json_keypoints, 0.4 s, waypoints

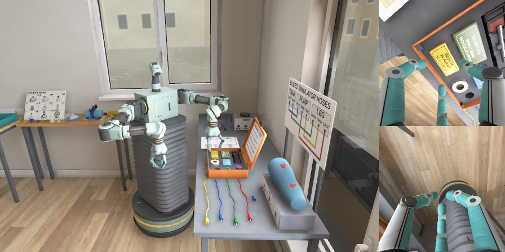R 445 -306 83, 0 0 -100, -100 -1 0, 21, tips 0 -18 147, 16 9 147, -16 10 147. L 532 58 104, 0 0 -100, 72 70 0, 70, tips 0 45 146, 37 -21 146, -36 -20 147. Base. Camera 1549 -1056 828, -70 63 -35, 68 73 -3
{"right": {"points": [445.3, -305.6, 202.6, 465.8, -305.5, 82.6, 425.1, -305.7, 82.5], "thumb": [0.0, -18.1, 146.8], "index": [15.6, 9.3, 146.5], "middle": [-16.2, 9.5, 146.5]}, "left": {"points": [532.2, 57.5, 224.4, 564.3, 88.9, 104.5, 500.2, 26.3, 104.4], "thumb": [0.0, 44.7, 146.2], "index": [37.3, -21.1, 146.2], "middle": [-35.6, -20.1, 146.6]}, "base": [0.0, 0.0, 0.000]}

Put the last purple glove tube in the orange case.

{"right": {"points": [445.2, -305.4, 202.5, 466.0, -305.4, 82.6, 425.1, -305.6, 82.5], "thumb": [0.0, -18.0, 146.8], "index": [15.9, 9.1, 146.6], "middle": [-16.0, 9.5, 146.6]}, "left": {"points": [532.9, 57.4, 235.2, 565.2, 88.8, 115.3, 501.0, 26.2, 115.1], "thumb": [0.0, 44.1, 146.2], "index": [37.2, -21.1, 146.2], "middle": [-35.9, -20.2, 146.7]}, "base": [-0.1, 0.1, 0.000]}
